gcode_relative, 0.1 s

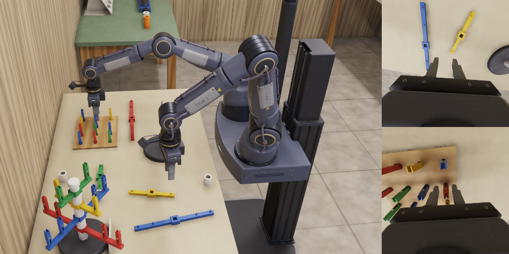R 679 -232 42, 0 0 -100, 1 -100 0, 33. L 398 293 151, 0 0 -100, 16 -99 0, 34. Base. Camera 480 1306 1071, -12 -80 -59, -99 12 3

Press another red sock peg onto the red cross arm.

T1 G91 G1 X0.0 Y-0.1 Z-0.6 A0.0 B0.0 C0.0 S0.0
